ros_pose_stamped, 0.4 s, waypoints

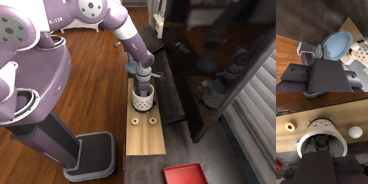R 482 -30 1013, 0 0 -100, 9 100 0, 39. L 457 287 998, 11 -40 -91, 25 -87 41, 7. Base. Camera 396 -478 1540, 9 66 -74, 99 -14 -1
right_pose: {position: {x: 0.4816, y: -0.0302, z: 1.0127}, orientation: {x: 0.046, y: 0.999, z: 0.000, w: 0.000}}
right_gripper: {position: 0.0394}
left_pose: {position: {x: 0.4567, y: 0.2873, z: 0.9984}, orientation: {x: 0.968, y: 0.137, z: 0.029, w: 0.210}}
left_gripper: {position: 0.0072}
base: {forward: 0.0000, left: 0.0000, turn_left: 0.000}

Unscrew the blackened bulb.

right_pose: {position: {x: 0.4820, y: -0.0312, z: 1.0121}, orientation: {x: 0.041, y: 0.999, z: 0.000, w: 0.002}}
right_gripper: {position: 0.0534}
left_pose: {position: {x: 0.4569, y: 0.2875, z: 0.9995}, orientation: {x: 0.968, y: 0.138, z: 0.030, w: 0.210}}
left_gripper: {position: 0.0048}
base: {forward: -0.0001, left: 0.0000, turn_left: 0.000}
